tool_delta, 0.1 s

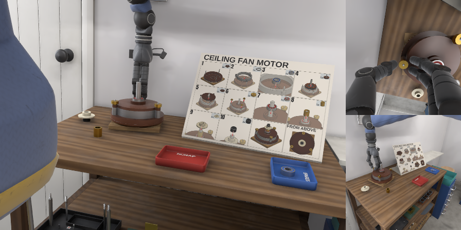R -101 247 1205, 0 100 0, -2 0 -100, 29, tips 0 -26 177, 15 25 178, -15 25 178. Base. Camera 350, 2 26 96, 100 -7 0

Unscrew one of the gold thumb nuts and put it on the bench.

R499500500500501551500t500500500i500500500m500500500 B500500500
